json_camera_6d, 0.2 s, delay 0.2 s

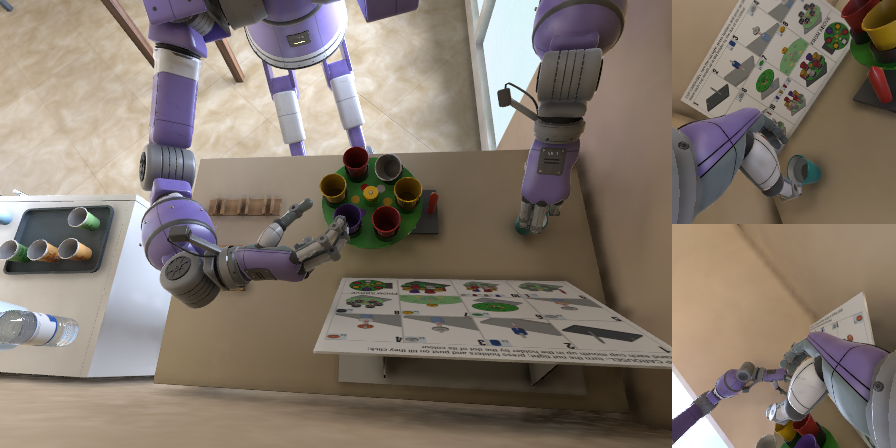R -21 -11 536, 67 -68 29, 69 43 -59, 59, tips 15 10 124, 23 84 125, 6 84 125, -10 40 66. L 350 -34 642, 37 41 83, 31 -90 31, 60, tips 15 -9 124, 23 -84 125, 7 -84 126, -10 -40 66. Camera 721, -13 -37 -92
{"right": {"position": [-0.021, -0.011, 0.536], "rotation": [-0.275, -0.598, -0.753, 0.686, 0.426, -0.590], "gripper": 0.059, "thumb": [0.015, 0.010, 0.124], "index": [0.023, 0.084, 0.125], "middle": [0.006, 0.084, 0.125], "ring": [-0.010, 0.040, 0.066]}, "left": {"position": [0.350, -0.034, 0.642], "rotation": [-0.875, -0.142, 0.463, 0.309, -0.899, 0.309], "gripper": 0.060, "thumb": [0.015, -0.009, 0.124], "index": [0.023, -0.084, 0.125], "middle": [0.007, -0.084, 0.126], "ring": [-0.010, -0.040, 0.066]}}

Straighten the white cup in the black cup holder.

{"right": {"position": [0.011, -0.040, 0.563], "rotation": [-0.246, -0.842, -0.481, 0.829, 0.075, -0.555], "gripper": 0.059, "thumb": [0.015, 0.010, 0.124], "index": [0.023, 0.084, 0.125], "middle": [0.006, 0.084, 0.125], "ring": [-0.010, 0.040, 0.066]}, "left": {"position": [0.350, -0.034, 0.642], "rotation": [-0.875, -0.142, 0.462, 0.310, -0.899, 0.309], "gripper": 0.060, "thumb": [0.015, -0.009, 0.124], "index": [0.024, -0.083, 0.125], "middle": [0.007, -0.084, 0.126], "ring": [-0.010, -0.040, 0.066]}}
